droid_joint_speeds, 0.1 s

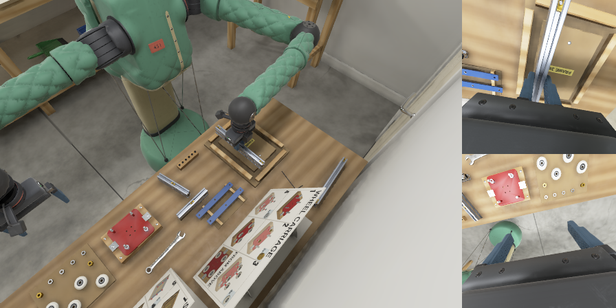R joints -52 86 79 107 95 -116 14, 522 -719 276, 0 0 -100, 0 -100 0, 110. L joints 88 18 -84 102 -90 95 -97, 689 -122 100, -1 0 -100, 2 100 0, 20. Torso joints 588. Base. Camera 1018 -550 974, -32 37 -87, 74 67 2

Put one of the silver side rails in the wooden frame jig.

[0.17, 0.10, 0.03, -0.09, 0.08, -0.19, 0.03, 0.00, 0.05, -0.08, 0.05, -0.03, 0.05, 0.03, 0.12, 0.89, -0.120, 0.000, 0.000, 0.00]
